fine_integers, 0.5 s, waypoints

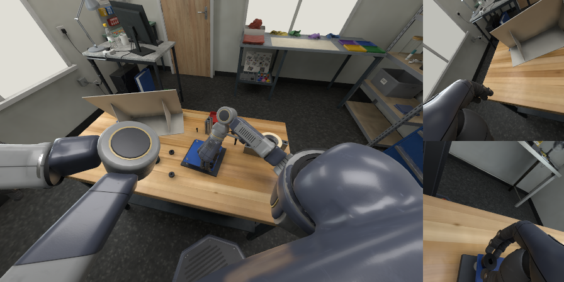R 399 -205 868, 0 0 -100, -31 95 0, 23, tips 16 26 125, 24 64 126, 6 64 126, -10 43 56, -22 42 51. L 467 274 1120, 0 0 -100, -100 -1 0, 96, tips 15 12 123, 21 -106 124, 4 -106 125, -13 -107 122, -28 -104 102. Base. Head -30 50. Camera 100 -40 1437, 56 -32 -76, -50 -87 0
39853,-20466,86779,-4993,30969,-33,2277,1581,2590,12503,2405,6363,12585,644,6371,12604,-1024,4302,5598,-2189,4185,5073,46748,27413,112030,22313,-22096,-39,9600,1507,1200,12309,2110,-10567,12423,400,-10621,12530,-1254,-10689,12155,-2815,-10437,10222,0,0,0,-5183,8664

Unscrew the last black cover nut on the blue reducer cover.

39882,-20609,86520,7528,30562,-130,3427,1482,2207,12420,2403,7130,12506,644,7049,12573,-1020,3976,6021,-2197,4087,5391,46716,27404,112031,22309,-22092,-43,9600,1505,1199,12308,2110,-10567,12423,401,-10621,12530,-1254,-10689,12155,-2815,-10437,10222,2,-10,-2,-5180,8663
